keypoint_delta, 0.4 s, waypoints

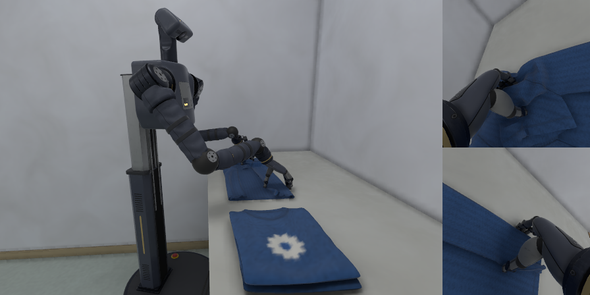R 255 430 1021, -3 100 0, 100 3 3, 93, tips 15 -7 124, 21 101 126, 4 101 125, -12 101 122, -28 100 104. L 154 427 1394, -2 100 -2, -83 -2 -55, 65, tips 15 -10 126, 21 -85 126, 4 -95 126, -13 -90 121, -27 -91 108. Base. Camera 447, 0 23 97, 100 2 0

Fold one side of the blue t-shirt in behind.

R489500499496499499505499499t500500500i500500500m500500500r500500501l500500500 L490502494495499497505499503t500508498i500500500m500503499r500507500l500505501 B500500500
